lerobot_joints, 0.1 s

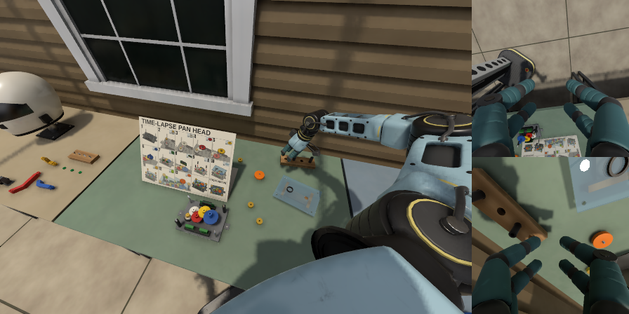R joints 91 83 -117 85 -84 51 79, 452 -515 108, 22 6 -97, -18 98 2, 24, tips 19 -20 131, 19 20 131, -19 20 131, -19 -20 131. L joints 95 120 -67 126 -75 113 44, 236 471 372, 0 0 -100, 82 57 0, 40, tips 19 28 131, 19 -28 131, -19 -28 131, -19 27 131. Torso joints 797. Base. Head -30 48. Camera 120 -40 676, 58 -33 -74, -50 -87 0
{"right_j1.pos": 91.3, "right_j2.pos": 83.3, "right_j3.pos": -117.3, "right_j4.pos": 85.0, "right_j5.pos": -83.5, "right_j6.pos": 51.1, "right_j7.pos": 79.0, "right_grip.pos": 21, "right_thumb_x.pos": 18.6, "right_thumb_y.pos": -20.1, "right_thumb_z.pos": 130.9, "right_index_x.pos": 18.6, "right_index_y.pos": 20.0, "right_index_z.pos": 131.0, "right_middle_x.pos": -18.6, "right_middle_y.pos": 20.0, "right_middle_z.pos": 131.0, "right_ring_x.pos": -18.6, "right_ring_y.pos": -20.2, "right_ring_z.pos": 131.1, "left_j1.pos": 94.9, "left_j2.pos": 119.9, "left_j3.pos": -67.2, "left_j4.pos": 126.1, "left_j5.pos": -75.3, "left_j6.pos": 112.7, "left_j7.pos": 43.7, "left_grip.pos": 36, "left_thumb_x.pos": 18.6, "left_thumb_y.pos": 28.1, "left_thumb_z.pos": 131.1, "left_index_x.pos": 18.6, "left_index_y.pos": -28.1, "left_index_z.pos": 131.3, "left_middle_x.pos": -18.6, "left_middle_y.pos": -28.1, "left_middle_z.pos": 131.3, "left_ring_x.pos": -18.6, "left_ring_y.pos": 27.5, "left_ring_z.pos": 131.2, "t1.pos": 797.2, "forward.pos": 0.0, "left.pos": 0.0, "turn_left.pos": 0.0, "pan.pos": -30.0, "tilt.pos": 48.0}

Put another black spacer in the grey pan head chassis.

{"right_j1.pos": 87.9, "right_j2.pos": 76.8, "right_j3.pos": -115.9, "right_j4.pos": 69.0, "right_j5.pos": -74.7, "right_j6.pos": 50.6, "right_j7.pos": 71.0, "right_grip.pos": 21, "right_thumb_x.pos": 18.6, "right_thumb_y.pos": -20.1, "right_thumb_z.pos": 130.9, "right_index_x.pos": 18.6, "right_index_y.pos": 20.5, "right_index_z.pos": 130.9, "right_middle_x.pos": -18.6, "right_middle_y.pos": 20.1, "right_middle_z.pos": 130.9, "right_ring_x.pos": -18.6, "right_ring_y.pos": -20.3, "right_ring_z.pos": 131.0, "left_j1.pos": 94.9, "left_j2.pos": 119.9, "left_j3.pos": -67.2, "left_j4.pos": 126.1, "left_j5.pos": -75.3, "left_j6.pos": 112.8, "left_j7.pos": 43.7, "left_grip.pos": 36, "left_thumb_x.pos": 18.6, "left_thumb_y.pos": 27.8, "left_thumb_z.pos": 131.2, "left_index_x.pos": 18.6, "left_index_y.pos": -28.5, "left_index_z.pos": 131.3, "left_middle_x.pos": -18.6, "left_middle_y.pos": -28.5, "left_middle_z.pos": 131.3, "left_ring_x.pos": -18.6, "left_ring_y.pos": 28.6, "left_ring_z.pos": 131.3, "t1.pos": 797.2, "forward.pos": 0.2, "left.pos": 0.1, "turn_left.pos": 0.0, "pan.pos": -30.0, "tilt.pos": 48.0}
